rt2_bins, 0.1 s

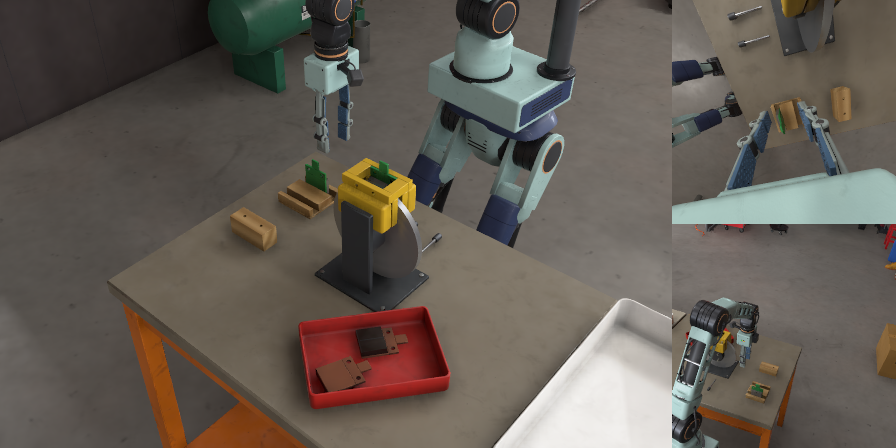R 507 4 1010, 0 0 -100, 99 10 0, 50. Camera 1369 983 1839, -51 -58 -63, -74 67 -2

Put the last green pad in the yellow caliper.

0 124 114 119 128 128 128 163
